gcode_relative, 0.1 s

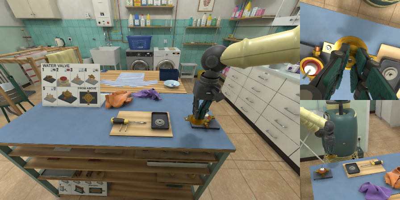R 542 -175 155, 0 0 -100, -1 100 0, 13. Camera 138 8 475, 83 7 -55, 9 -100 0

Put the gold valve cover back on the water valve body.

G91 G1 X18.3 Y-17.4 Z0.7 A0.0 B0.0 C0.0 S0.0
